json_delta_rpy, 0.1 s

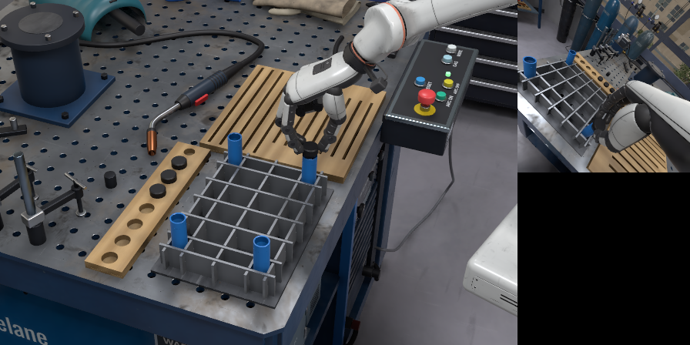R 545 176 147, 0 0 -100, 86 51 -1, 24, tips 21 43 177, 34 89 178, 9 87 177, -14 61 79, -31 60 72. Base. Camera -189 1246 1129, 49 -60 -63, -78 -63 0

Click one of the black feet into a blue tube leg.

{"arm": {"position": {"x": 0.1, "y": -0.3, "z": -3.3}, "grip": 0.06}}
